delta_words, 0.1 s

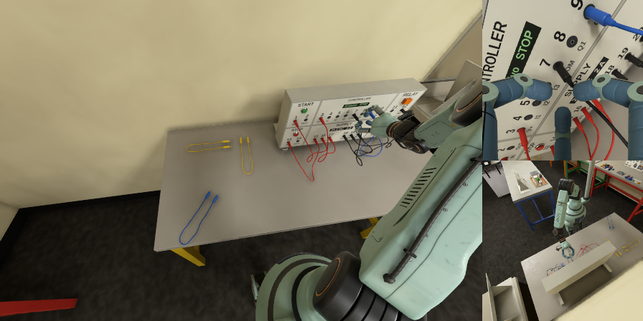R 524 532 597, -11 48 87, 5 88 -48, 24, tips 0 -20 132, 17 10 132, -17 10 133. Base. Head -9 54. Camera 762, 0 81 58, 100 0 0

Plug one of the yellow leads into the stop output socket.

R left 15 up 29 near 29 tipnear 4 cw 3 tipleft 2 close 1t500499500i500500500m499500500 B500500500 E501500
